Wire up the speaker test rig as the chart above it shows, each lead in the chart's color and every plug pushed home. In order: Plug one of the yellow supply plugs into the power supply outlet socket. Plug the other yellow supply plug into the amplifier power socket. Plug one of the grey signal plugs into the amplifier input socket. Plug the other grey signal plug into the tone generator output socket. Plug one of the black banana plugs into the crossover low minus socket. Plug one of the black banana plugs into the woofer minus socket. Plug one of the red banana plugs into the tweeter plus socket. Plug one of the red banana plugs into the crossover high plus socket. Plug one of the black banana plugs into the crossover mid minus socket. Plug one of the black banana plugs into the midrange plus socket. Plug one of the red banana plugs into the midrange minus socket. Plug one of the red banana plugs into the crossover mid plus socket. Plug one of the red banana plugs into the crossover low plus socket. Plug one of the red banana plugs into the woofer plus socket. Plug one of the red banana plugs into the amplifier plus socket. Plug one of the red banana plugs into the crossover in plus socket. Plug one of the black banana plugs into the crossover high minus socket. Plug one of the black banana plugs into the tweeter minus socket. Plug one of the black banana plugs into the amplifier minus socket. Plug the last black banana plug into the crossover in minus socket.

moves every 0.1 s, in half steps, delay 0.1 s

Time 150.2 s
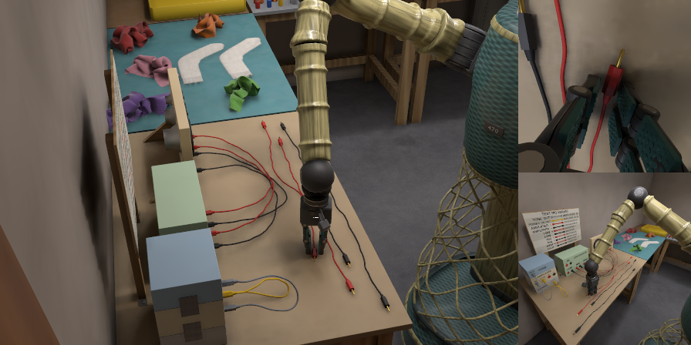C536 R532795568501600500400501507022e535647647

hold
hold
hold
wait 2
R497484499
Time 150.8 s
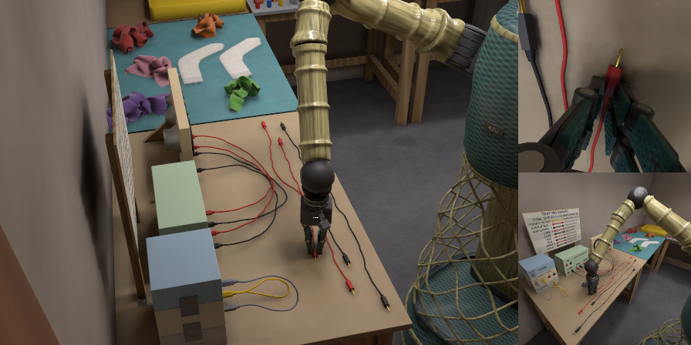C536 R532795568501600500400501507013e535647647

R496466499500504500500
R486448496500516500500
R475440493500530500500e509472522
R457444491500542500500e508478518
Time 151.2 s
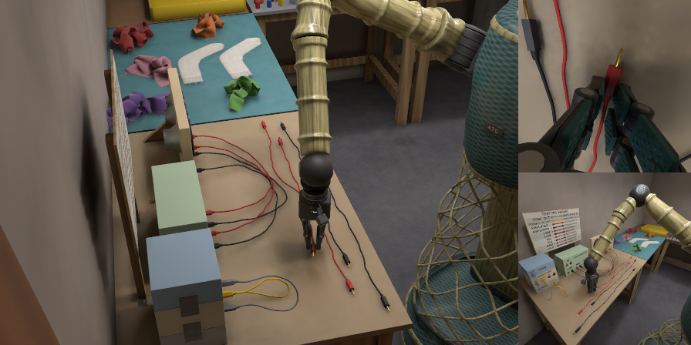C536 R531789567501600500401501513013e537643649

R441456487498550501500e508484506
R434476485498554501500e504494494
R434490483499554503500e503502482
R436502483499554503500e502508474
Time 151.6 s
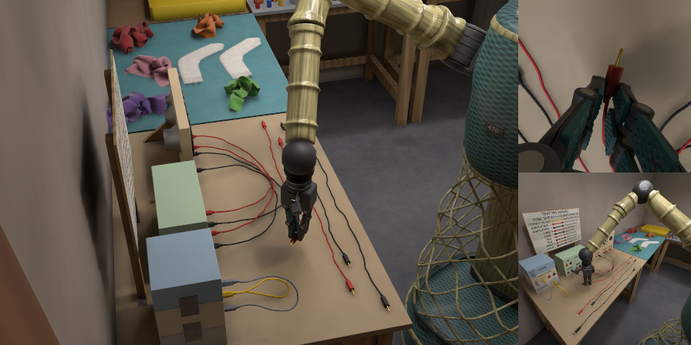C536 R519779565501600499412501547013e538640651

R436508485499556503500e501512470
R435514487499556503500
R435520487499554503500
R432524484498554501500
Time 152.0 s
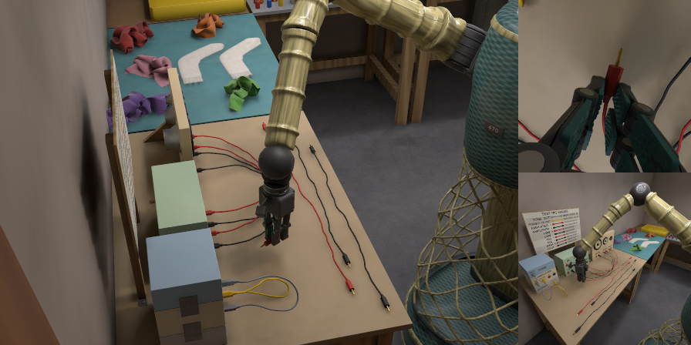C536 R505781562499600499438500579013e538643645

R432526484500552500500
R434522485501542502500e491538471
R441518487499532503500
R453510490499516503500
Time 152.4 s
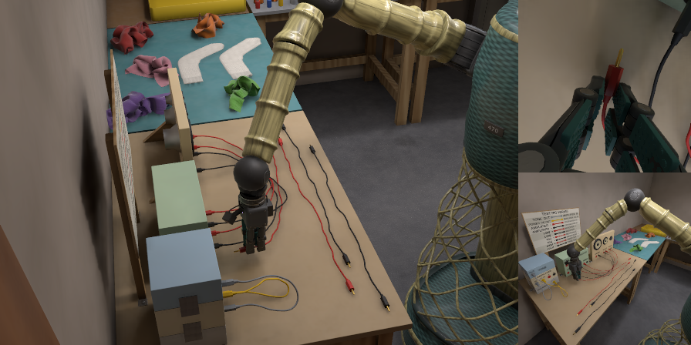C536 R490786558499600500472500596013e536651638

R466502492
R482500495
R496500499500500500500
hold
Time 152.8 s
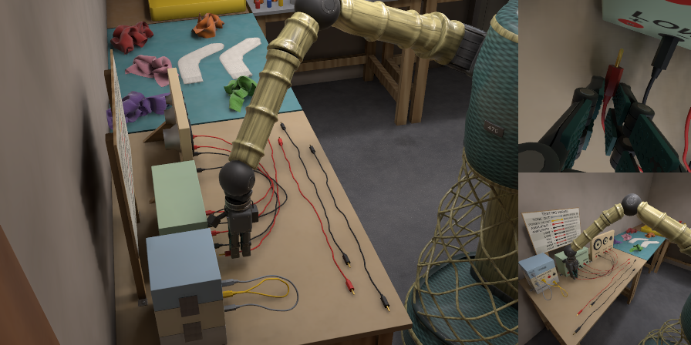C536 R482788557499600500479500598013e534655636

hold
hold
R492500496501502502500
R484502495501504502500
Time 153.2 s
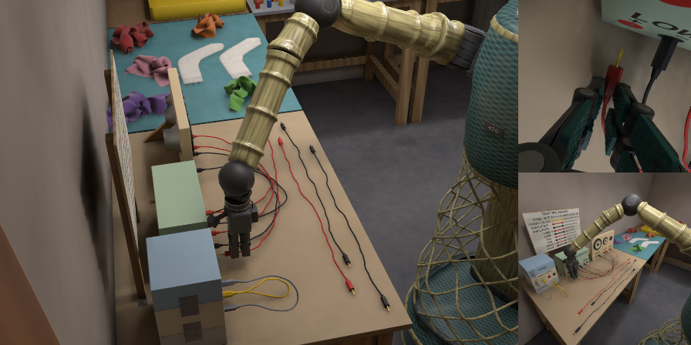C536 R481788557499600500479500598013e534656636

R481502493
R482500495
R484500497
R486500496499500503500
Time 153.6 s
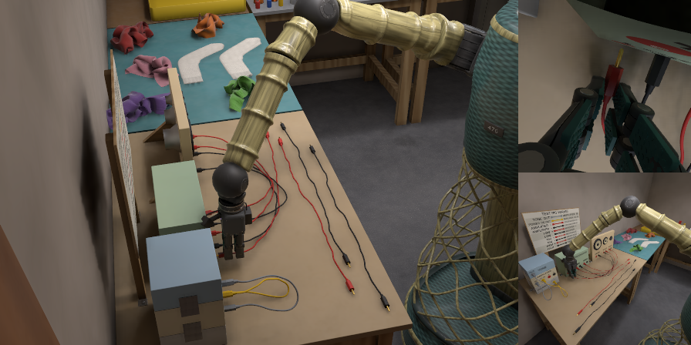C536 R477788555498600500481500598013e534658634

R491498497499500509500
R495496497498500513500
R497494499497500518500
R496494499495500518500
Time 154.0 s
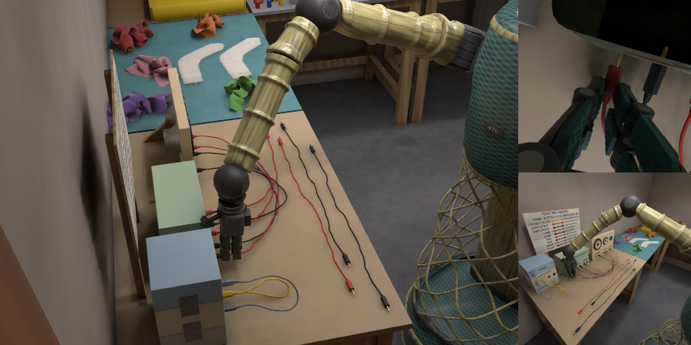C536 R476789555493600499481500598013e535657633

hold
R496494499500500506500
hold
R497494499
